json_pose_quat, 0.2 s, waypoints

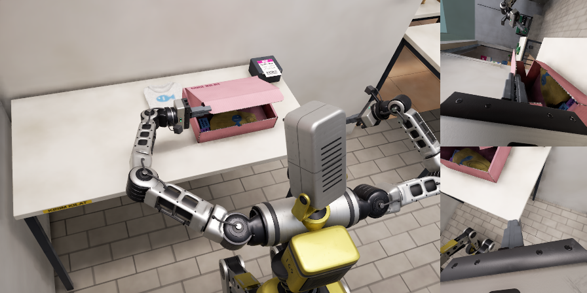R 407 -354 172, 49 37 -79, 61 -79 0, 0. L 528 171 210, 5 -100 -1, 0 1 -100, 2. Base. Camera -400 495 1196, 59 -25 -77, -28 -95 9
{"right": {"position": [0.407, -0.354, 0.172], "rotation": [0.103, -0.895, -0.305, -0.308], "gripper": 0.000}, "left": {"position": [0.528, 0.171, 0.210], "rotation": [0.019, -0.015, 0.709, -0.705], "gripper": 0.002}, "base": [0.000, 0.000, 0.000]}

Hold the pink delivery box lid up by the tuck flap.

{"left": {"position": [0.518, 0.170, 0.206], "rotation": [0.056, 0.022, 0.708, -0.703], "gripper": 0.000}}
